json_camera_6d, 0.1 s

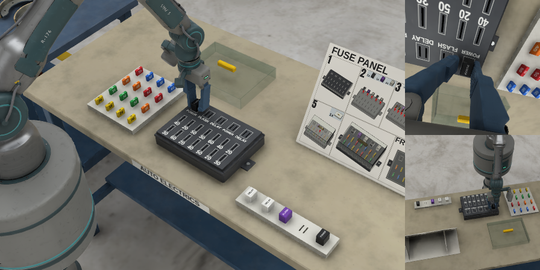R -27 -99 1749, 7 71 70, -76 -42 50, 29. Base. Camera 1221, -8 -71 -70
{"arm": {"position": [-0.027, -0.099, 1.749], "rotation": [-0.652, 0.565, -0.507, -0.756, -0.425, 0.498], "gripper": 0.029}, "base": [0.000, 0.000, 0.000]}

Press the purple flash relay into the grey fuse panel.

{"arm": {"position": [-0.028, -0.113, 1.735], "rotation": [-0.652, 0.563, -0.508, -0.756, -0.425, 0.498], "gripper": 0.029}, "base": [0.000, 0.000, 0.000]}
